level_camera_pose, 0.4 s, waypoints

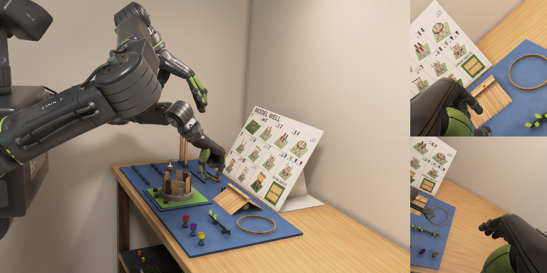R -60 209 1034, 0 100 0, 99 0 15, 96, tips 15 -12 123, 21 106 124, 4 106 125, -13 107 122, -28 104 102. L 40 471 1272, 0 100 1, -94 0 -35, 11, tips 15 -28 124, 15 -65 126, 6 -44 74, -10 -40 66, -21 -39 60. Base. Camera 601, 1 26 96, 100 -4 0
R485552508500600500599500515096t500500500i500500500m500500500r500500500l500500500 L510618568500600501406500465011t500500500i500500500m500500500r500500500l500500500 B500500500

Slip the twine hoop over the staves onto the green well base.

L530629548500600500400500507011
